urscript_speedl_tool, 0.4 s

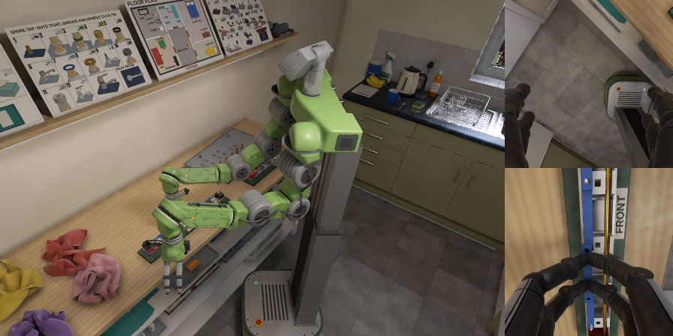R -297 1130 1080, 0 100 0, 79 0 -61, 0, tips 18 -6 146, 18 6 147, -18 6 146, -18 -9 147. L -197 922 662, 0 100 0, -4 0 100, 126, tips 18 74 147, 18 -74 147, -18 -74 147, -18 74 147. Base. Camera 2068, 3 60 80, 100 -5 0

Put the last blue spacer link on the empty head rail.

speedl(in_tool([0.002, 0.004, 0.008, 0.00, -0.02, 0.00]), a=5) # right
rq_move(255) # right
set_thumb([0.000, 0.000, 0.000]) # right
set_index([0.000, 0.000, 0.000]) # right
set_middle([0.000, 0.000, 0.000]) # right
set_ring([0.000, 0.000, 0.000]) # right
speedl(in_tool([0.000, 0.000, 0.000, 0.00, 0.00, 0.00]), a=5) # left
rq_move(0) # left
set_thumb([0.000, 0.000, 0.000]) # left
set_index([0.000, 0.000, 0.000]) # left
set_middle([0.000, 0.000, 0.000]) # left
set_ring([0.000, 0.000, 0.000]) # left
set_base([0.000, 0.000, 0.000])
